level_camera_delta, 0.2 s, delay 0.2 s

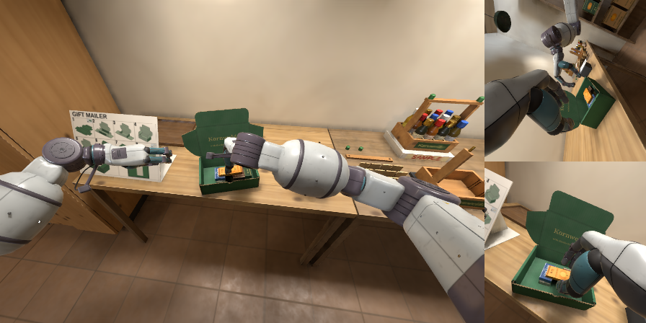R -58 512 498, -22 97 13, -4 -14 99, 41, tips 21 26 153, 30 88 155, 6 88 155. L -304 472 475, 37 72 59, -91 41 8, 40, tips 21 -28 153, 30 -88 155, 6 -88 155. Base. Head -6 45. Camera 1455, 0 71 71, 100 0 0

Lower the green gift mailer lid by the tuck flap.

R598437566500504537512t500494500i499506500m500506500 L504486553527539519501t500500500 B500500500
